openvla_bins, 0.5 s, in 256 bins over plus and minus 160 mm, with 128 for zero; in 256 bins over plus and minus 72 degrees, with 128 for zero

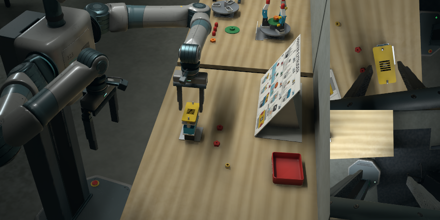R -190 68 1476, 5 78 63, -40 59 -70, 128. L 105 -10 1898, 5 77 63, -98 -10 20, 72. Base. Camera 1333, -5 -78 -63

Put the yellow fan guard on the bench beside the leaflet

128 128 128 128 128 128 255 128 138 137 128 128 128 144 128 128 128
